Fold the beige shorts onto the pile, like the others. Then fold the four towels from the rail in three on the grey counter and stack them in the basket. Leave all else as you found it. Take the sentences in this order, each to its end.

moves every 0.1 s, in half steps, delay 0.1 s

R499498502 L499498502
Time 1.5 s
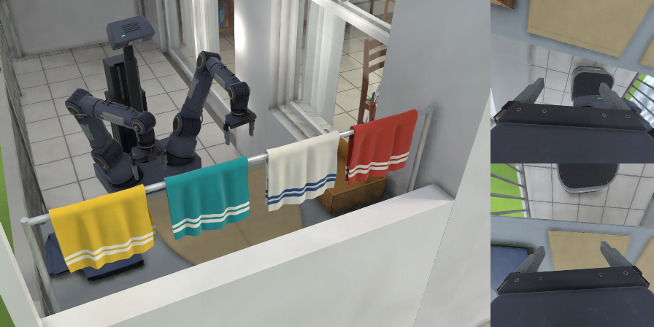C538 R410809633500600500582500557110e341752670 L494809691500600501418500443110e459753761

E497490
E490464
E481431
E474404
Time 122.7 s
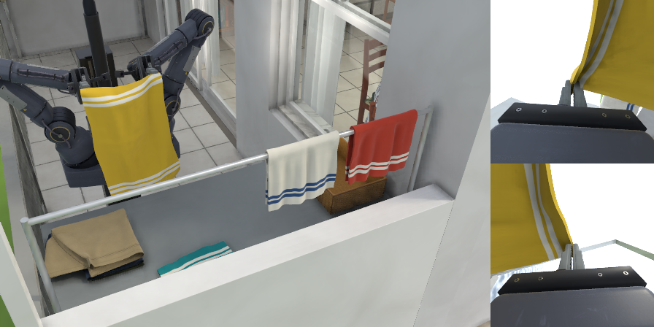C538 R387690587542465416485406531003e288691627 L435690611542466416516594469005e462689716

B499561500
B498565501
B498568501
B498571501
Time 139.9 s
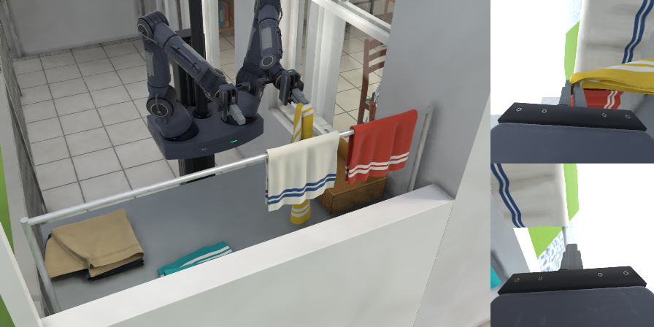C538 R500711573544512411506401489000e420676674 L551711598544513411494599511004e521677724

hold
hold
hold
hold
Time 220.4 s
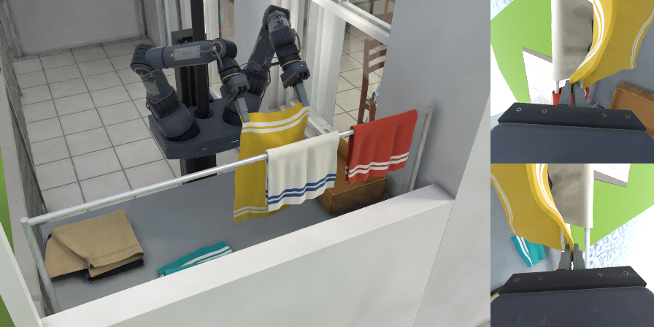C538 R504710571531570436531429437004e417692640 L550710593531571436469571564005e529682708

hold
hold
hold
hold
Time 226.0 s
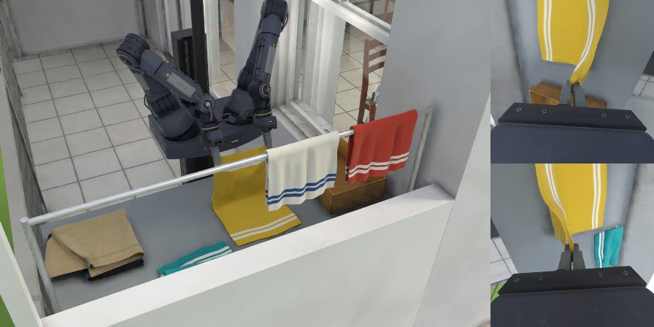C538 R475792625518592465540460418004e405687649 L524792649517592464459540582005e528679721

R489522526507500504500e526488519 L488524524507500504500
R488522524505500503500e525488515 L490524524507500504500
R488524524505500503500e525490515 L490524524508500502500
R488522524507500504500e526492513 L488522524506500501500
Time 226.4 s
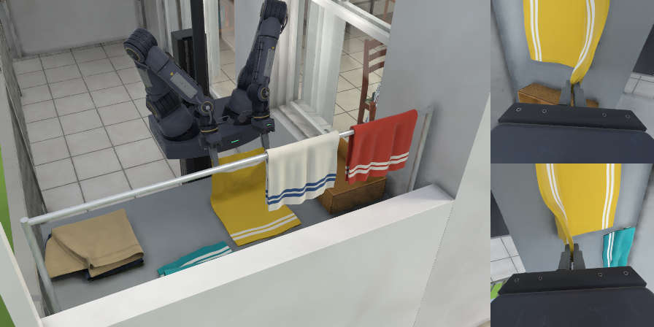C538 R473798630515594469542466416004e413684654 L522797655515594470458534584005e527679717

R488522524507500504500e526492511 L488522524505500503500
R490520522506500501500e527494509 L490520522507500504500
R491520520506500501500e527496509 L490520522507500504500
R491520520505500503500e525498508 L491520520505500503500
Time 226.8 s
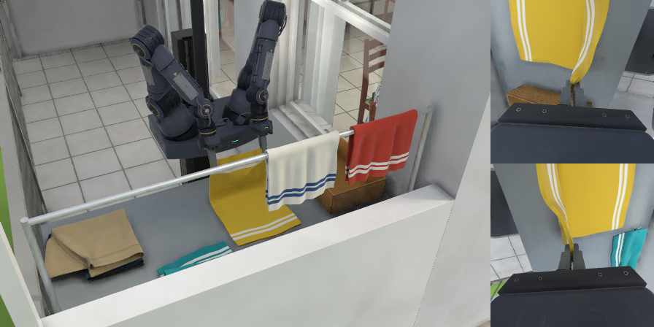C538 R471802634514595473542470414004e417682656 L520802658513596473458530586005e526679715

R491518520505500503500e523498506 L491518518505500503500
R491516518e521498505 L491516518
R495508511502500500500e514498503 L493510513504500501500
R497502505502500500500
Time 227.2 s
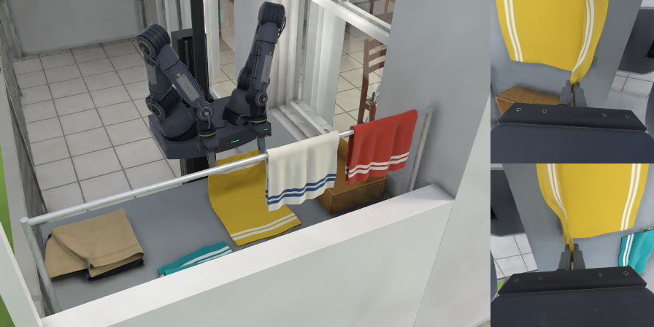C538 R469806638512596476543473414004e422682657 L518806662511597476457526587005e525680712

hold
hold
hold
hold
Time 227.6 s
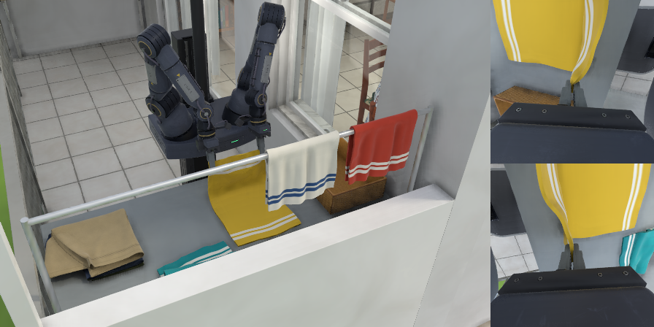C538 R469806638512597477542474413004e422682657 L518806662511597477457526587005e525680711

L500500502
L500500500
hold
L500500502
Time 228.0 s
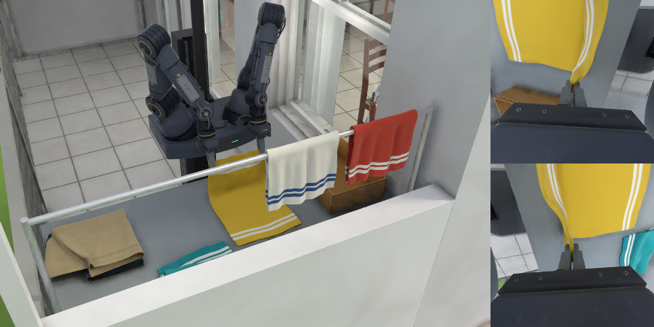C538 R469806638512597477543474413004e422682657 L518806662511597477457526587005e525680711

hold
hold
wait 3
R501502496505500503500 L502502499504500501500
R502504492511500507500 L503504495509500504500
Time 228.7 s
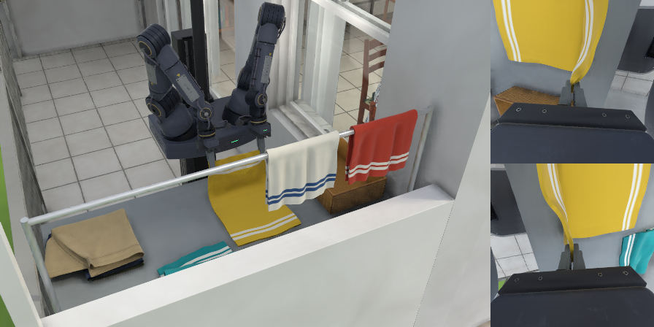C538 R469806638512597477543474413004e422682657 L518806662511597477457526587005e525680711

R502506490513500507500 L506504491513500507500
R502506490513498505500 L506504491515500508500
R501506490515500508500 L506506491515500508500
R503508488516500508500 L504508491516500508500
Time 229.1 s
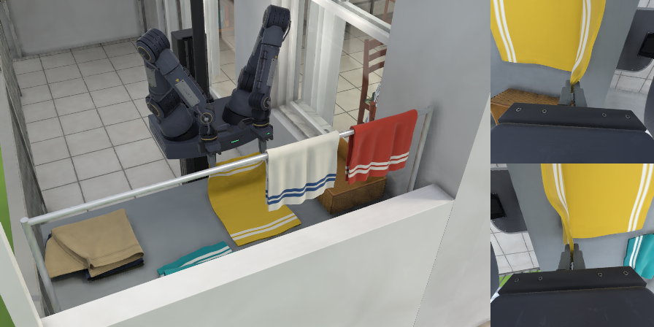C538 R470807635507599487544485412004e422685650 L520807660506599487456515589005e532684707

R505510487517500506500 L507510489516500508500
R503510486517500506500 L507510487516500508500
R503512486516500508500 L507510487516500508500
R504512484516500508500 L508512485516500508500
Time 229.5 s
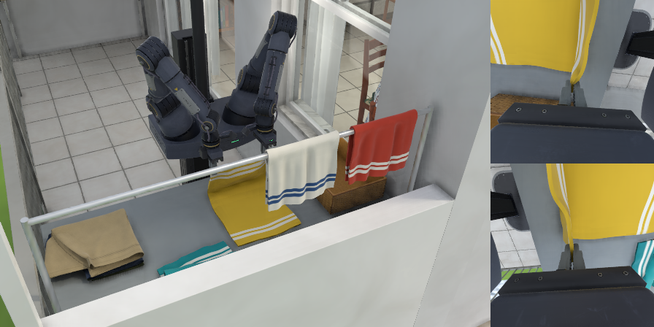C538 R471809632501600499545499410004e423690642 L521809657500600499456501590005e538688701

R505514481516500508500 L508514484516500508500
R505514481516500508500 L508516484516500508500
R505518481516500508500 L511518482516500508500
R505520479515500508500 L511520482516500508500
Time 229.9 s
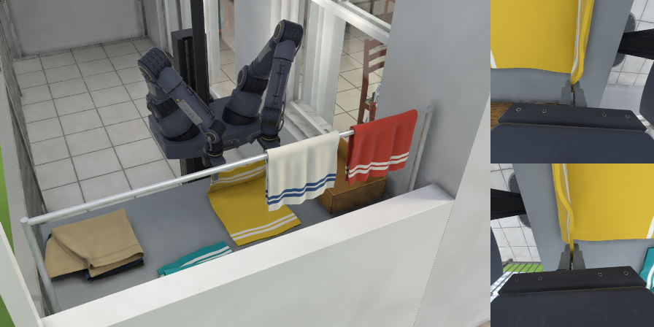C538 R472813628494599512544513411004e426697634 L523813653494599511456487589005e543695693

R505522479515500508500 L511522482515500506500
R505522479515500508500 L509524480515500506500
R507524479515500508500 L509524480515500508500
R508526477515500508500 L511524480515500508500
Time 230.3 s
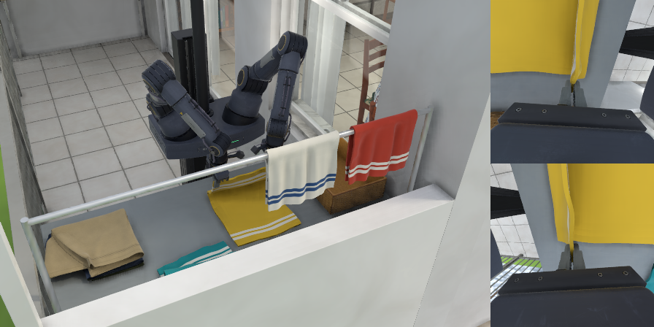C538 R473818623488597523543526414004e430705627 L526818648489597523457475587005e546703684

R508526477513500505500 L511526480513500507500
R507524479513500505500 L509524480513500505500
R507524481511500507500 L509522482513500505500
R508522484511500507500 L511522482511500505500
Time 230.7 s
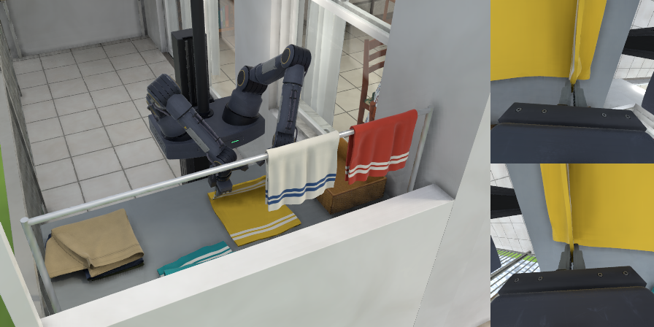C538 R475823618484593532542536416004e434712622 L528823644484594531458465584005e548710679

R508522484511500505500 L510522484511500505500
R508522484509500504500 L508522485511500505500
R506520485509500504500 L506522485509500504500
R505520487509500504500 L507520487509500504500
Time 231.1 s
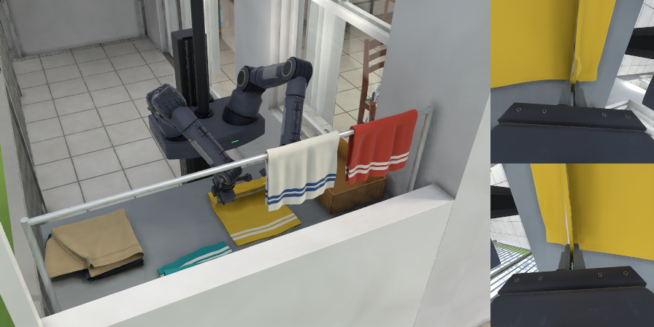C538 R477829614480589540540545420004e439724617 L530829640480589540460455580005e549722671

R505518487507500504500 L507518487507500504500
R507518487507500504500 L505518487507500504500
R505516489505500503500e511538488 L505516489507500504500
R504514493505500503500 L504514493505500503500
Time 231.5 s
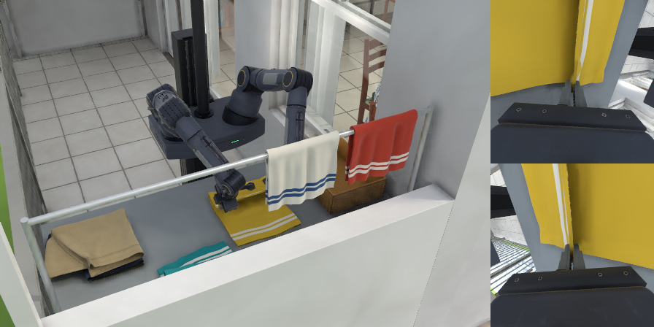C538 R479832611477586545539551423004e442730615 L531832637478587545461450578005e550727668

R503508497 L503508497504500501500
hold
hold
hold
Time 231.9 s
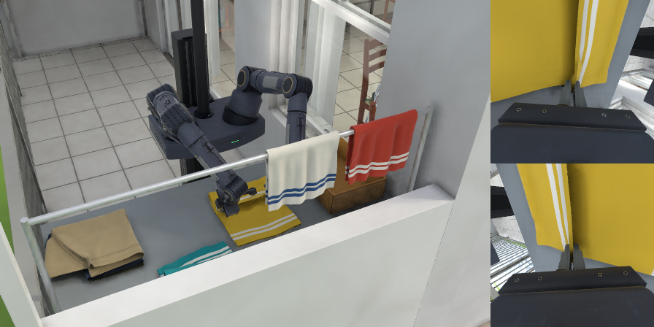C538 R480835610476585547538553424004e443734614 L532835636477585547462447576005e549731666

hold
hold
R499498498
hold
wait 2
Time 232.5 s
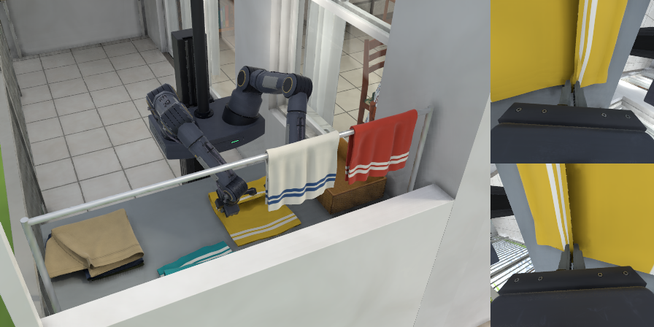C538 R479835609476585547538553424004e443734614 L532835635477585547462448576005e549731666

R500498502500500500505 L498498501500500500514
R498498501500500500515 L498496500
R498496501
R498496501500500500522 L498496500501500502519
R498496501 L498496500
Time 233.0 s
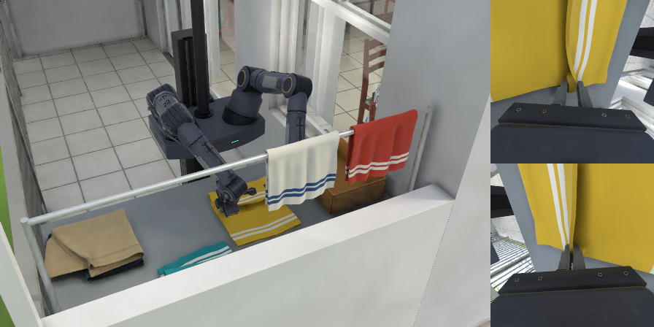C538 R479834609476585547538553424016e443734614 L532834635476585547462447576026e549732666

R498496501 L498496500500500500500
hold
hold
hold
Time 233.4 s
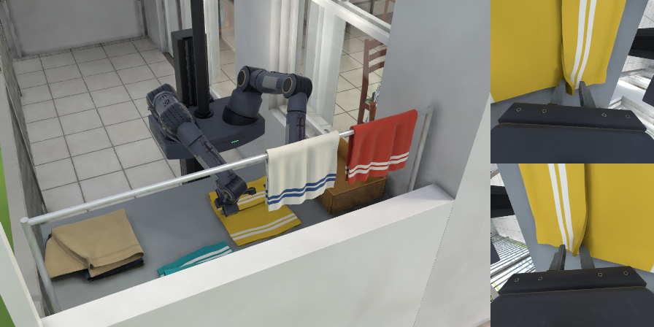C538 R479834609476585547538553424026e442733614 L532834635476585547462447576026e549732666

R504488493499502498500 L503490497498500500504
R508478485497502497503 L507480489497500497503
R509474482497500497500 L511474482495500497500
R509476480495500497505 L511474480495500497500
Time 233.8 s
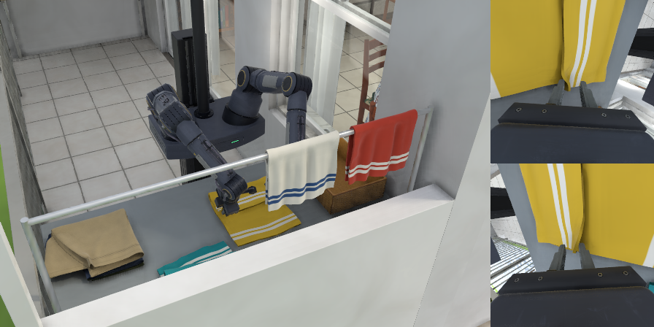C538 R480830606478586546538551423026e442732614 L533830632478586546462449577029e549730667

R513480474493500496500 L512480476493500496500
R513484472491500496500 L513486472491500496500
R515490465487500495500 L517492467487500495500
R517496459485500494500 L518496461485500492504
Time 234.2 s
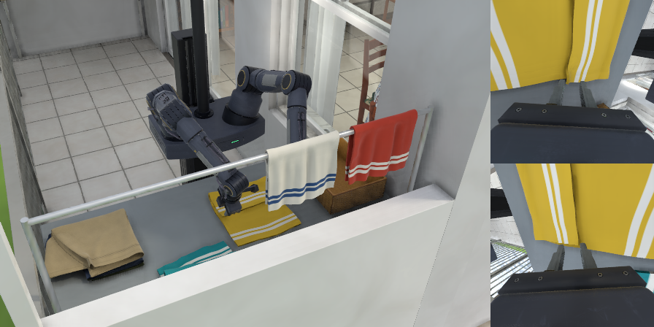C538 R483827599481590540540544420031e443730615 L537827626480590539460456580029e548728667

R519498455482500491500 L519496455482500491500
R520498452480500489503 L522498452480500491505
R521496448476500488500e497502497 L525496451476500488500
R521498448476500490504e498502500 L523498450476500488500
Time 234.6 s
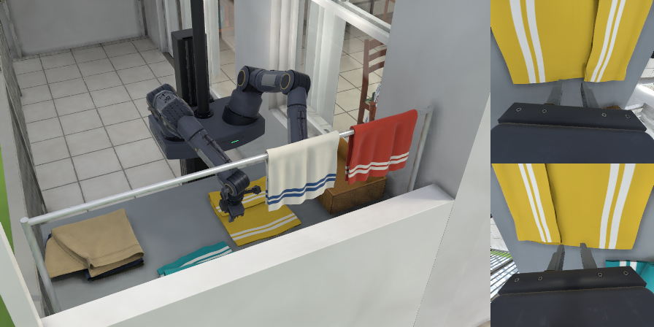C538 R487827590487595529542532415033e443730615 L541827617486595528458469585034e547728667

R521498450476500488500 L523498450476500488500
R520498453478500488500 L521500456478500490500
R516500461482500491500 L518498461482500491500
R515500467485500494500 L517498467485500492505
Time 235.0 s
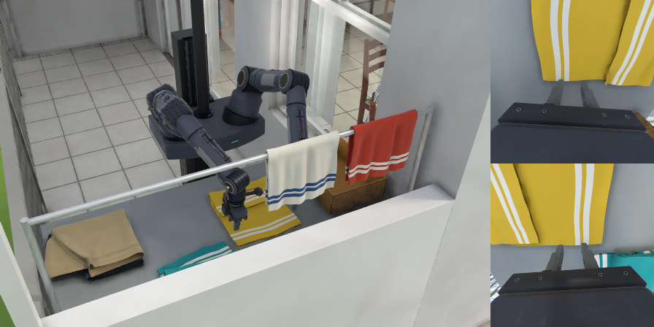C538 R492827578495599511544512411035e443729616 L546827605495599511456488589034e546727666

R513506474487500495500 L513506474487500493500
R512514478489500495504 L509514480489500495500
R508524484493500496500 L508524484493500496500
R505530487493500496500 L508530485495500497505
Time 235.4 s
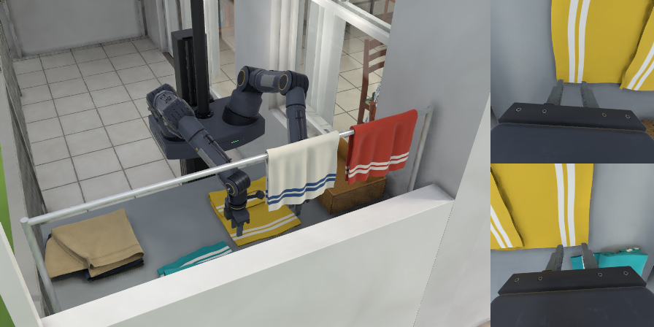C538 R495830573498600504544504410035e445731615 L549830600499600503456497590039e546729665

R504534491 L505534489494500499497
R503530495497500497497 L503530495494500499500
R500518498 L502518499
R500504500498500500500 L500504500498500500507
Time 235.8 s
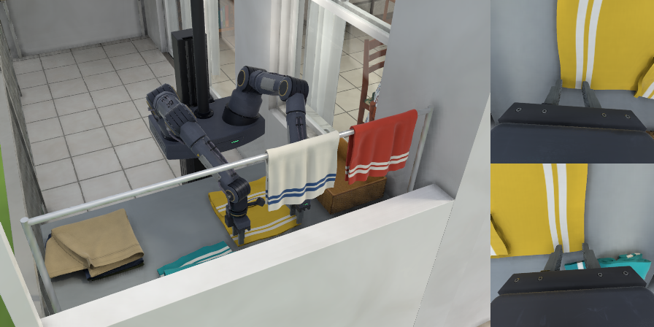C538 R496836571500600501544501410039e446735614 L550836598500600500456500590037e546733664

hold
hold
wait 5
R498502501 L500500502
R498504501 L500502502
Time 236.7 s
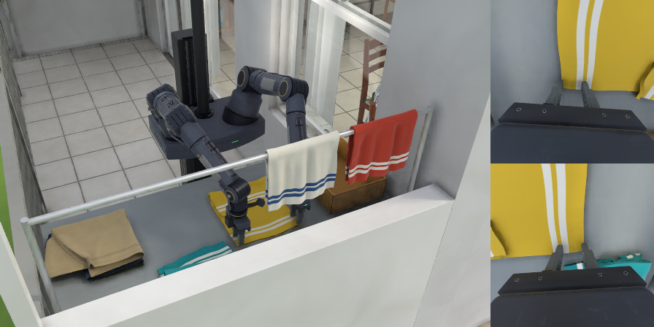C538 R496837571500600500544500410036e446735614 L550837598500600500456500590036e546733663

R500504502 L500504502
R500504502 L500504502
R500504502 L500504502
R500506502 L500504502
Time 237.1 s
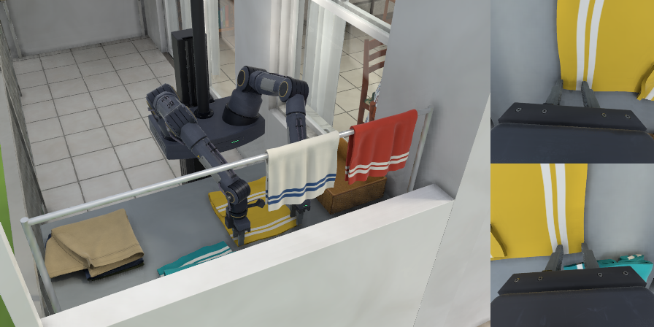C538 R496838571500600501544500410036e446736614 L550838598500600500456500590036e546734663

R500506502 L500504502
R499504504 L500504502
R499504504
hold
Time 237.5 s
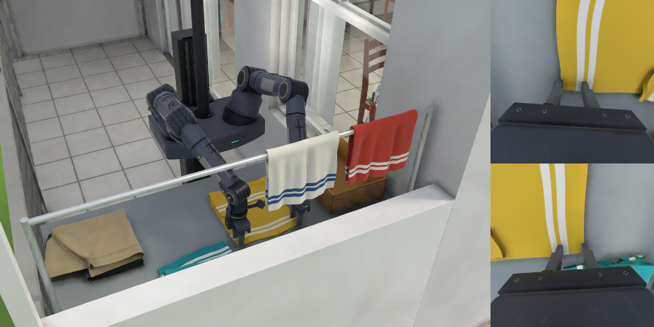C538 R496839571500600500544500410036e446737614 L550839598500600500456500590036e546735663

hold
R500504502500500500494 L500500502500500500494
L500502502
hold
L500504502
hold
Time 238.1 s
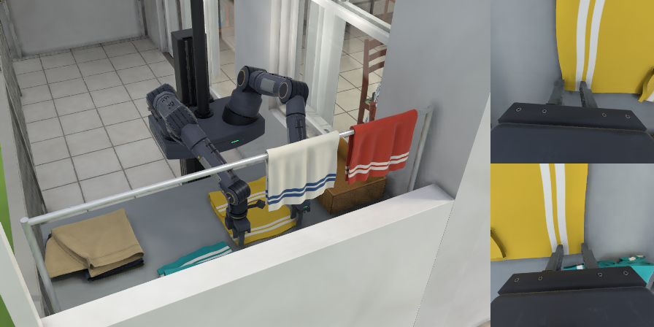C538 R496839571500600500544500410030e447737614 L550839598500600500456500590030e546735663

hold
R497504503500500500494 L500502502500500498494
hold
L500504502500500500500
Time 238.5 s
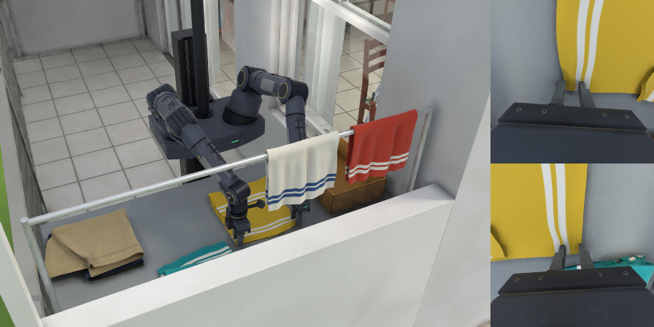C538 R496839571500600500544500410025e447737614 L550839598500600500456500590025e545735663

hold
R500506502500500500493 L500504502500500500493
hold
R498504501 L500502502
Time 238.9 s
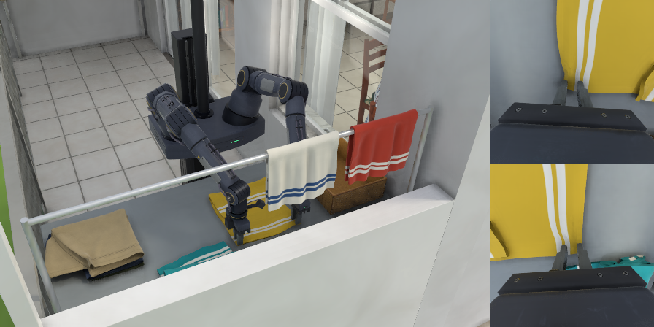C538 R496839571500600500544500410019e447737614 L550839598500600500456500590019e546735663

hold
R500504502500500500493 L500504502500500500493
hold
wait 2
R498506501500500500495 L499502504500500500495
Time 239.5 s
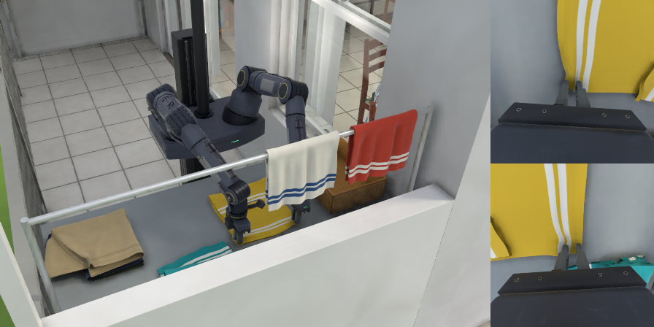C538 R496838571500600501544500410014e446737614 L550839598500600500456500590013e546735663

R498504501
L500504502
hold
R498504501500500500495 L499504504500500500495
hold
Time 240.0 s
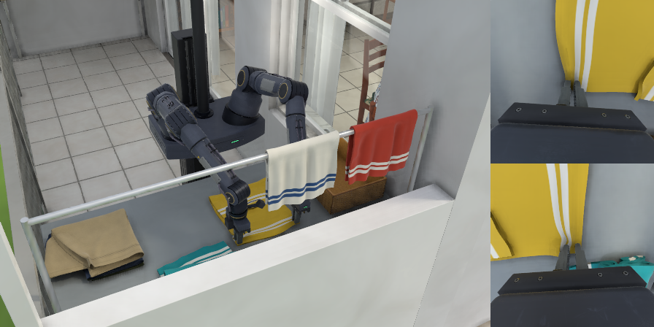C538 R496838571501600501544500410011e446737614 L550839598500600500456500590007e546735663

hold
R498506501
hold
R498504501
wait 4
Le489502493
Le470496486
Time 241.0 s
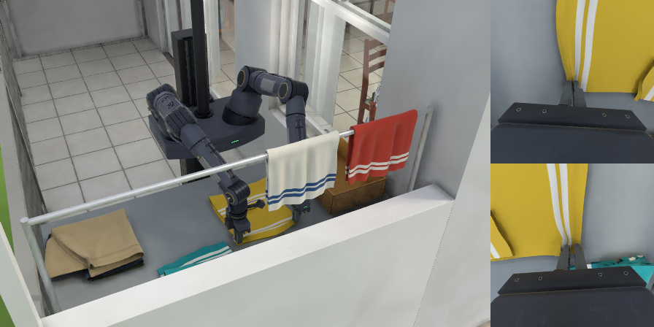C538 R496838571501600501544500410008e446737614 L550839598500600500456500590003e546735663

L499504504500500498500e457492483
Le453494482
L501504502e453498482
Le452502484
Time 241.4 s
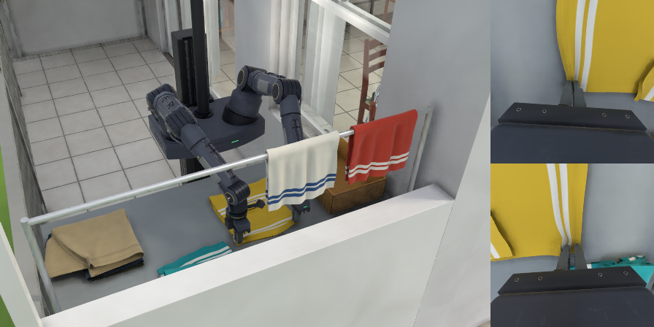C538 R496838571501600501544500410008e446737614 L550839598500600500456500590003e536732659

Le452506484
Le452508484
Le452512484
Le452514486
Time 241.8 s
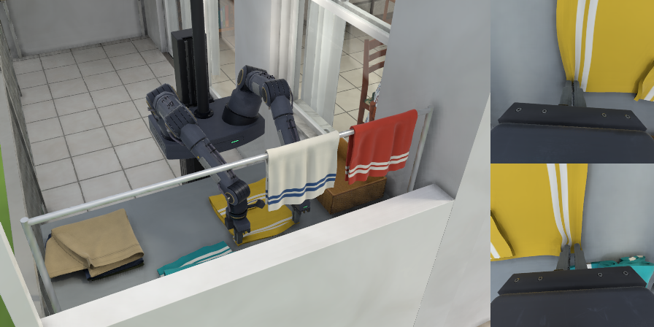C538 R496838571501600501544500410008e446737614 L550839598500600500456500590003e528732657

Le452518486
Le452522486
R497496503500500502500 L501494504
R497484503 L501482504e484496500
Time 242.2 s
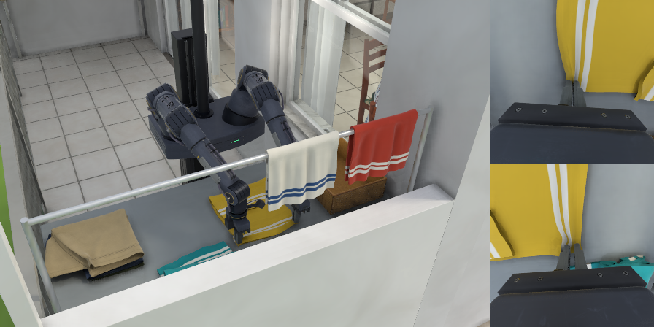C538 R496838571501600501544500410008e446737614 L550839598500600500456500590003e518735654

R497474505498500501500 L500472506
R496468507498500501500 L496466509
R496466509 L495464511
R495468511 L495466511
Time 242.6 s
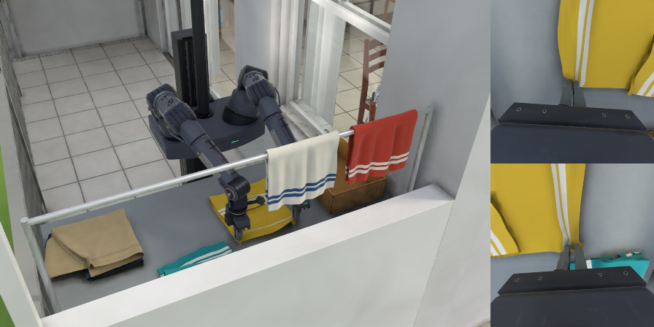C538 R496834572500600500544500410008e446732615 L549834599500600500456500590003e515731655

R493466513 L495466513
R492468516498500500500 L494468517499500498500
R491464520494500499500 L493466521497500497500
R488464524492500498500 L487464526495500497500
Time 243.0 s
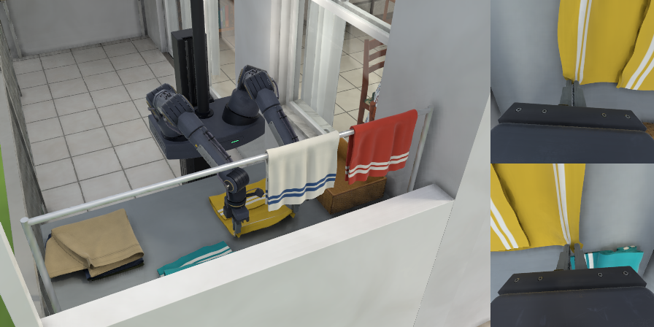C538 R494826575500600499544499410008e443723618 L548826602501600499456501590003e513722659

R487464528493500496500 L486464530493498496500
R486466530491500496500 L486468532491498496500e475456527
R486470532489500495500 L485472535489500495500
R483476535489500495500 L482476537489500495500
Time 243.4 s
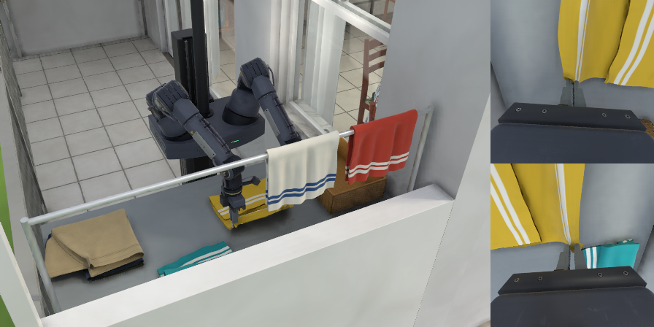C538 R492819580503600492544492411008e438712623 L545819608504600493455508589003e507711665

R482484537491500496500 L482484537491500494500
R482492537491500496500 L482492539491500494500
R482496539491500496500e489472520 L481496541491500496500
R481496541491500496500 L481496541491500496500
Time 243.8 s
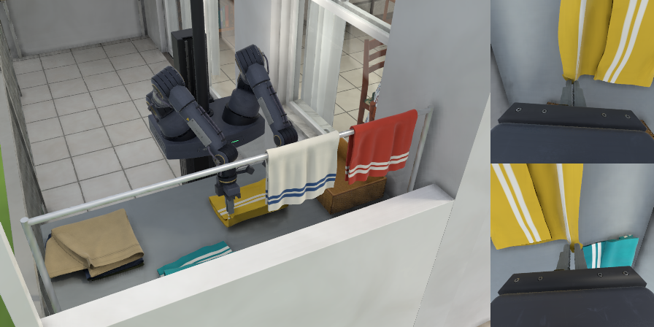C538 R488816588507599485543483412008e435704629 L541816615508599485456517588003e504703672

R481498543493500496500 L481498545493500496500
R481498545493500496500 L480498547493500496500
R481496545491500496500 L481498545491500496500
R481496545490500498500 L481496545491500496500
